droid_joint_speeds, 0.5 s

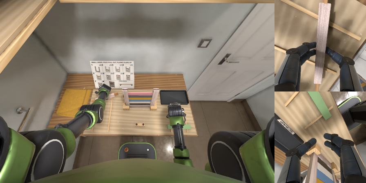R joints 1 -22 115 -22 -59 -145, 379 -261 188, 0 0 -100, -86 51 0, 20, tips 0 -19 145, 12 18 147, -12 18 146. L joints 4 27 32 -38 -30 -141, 598 321 48, -12 18 -98, 94 34 -6, 17, tips 0 18 145, 12 -16 146, -12 -16 146. Torso joints 834. Base. Head 0 60. Camera 100 0 1042, 49 0 -87, 0 -100 0

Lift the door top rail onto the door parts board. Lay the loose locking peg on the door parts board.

[0.01, 0.01, -0.01, 0.00, 0.00, -0.01, 0.84, 0.000, 0.000, 0.000, 0.000, 0.000, 0.000, 0.000, 0.000, 0.000, 0.00, 0.01, -0.02, -0.01, 0.00, 0.02, 0.98, 0.000, 0.000, 0.000, 0.000, 0.000, 0.000, 0.000, 0.000, 0.000, 0.000, 0.000, 0.000, 0.000, 0.00, 0.00]
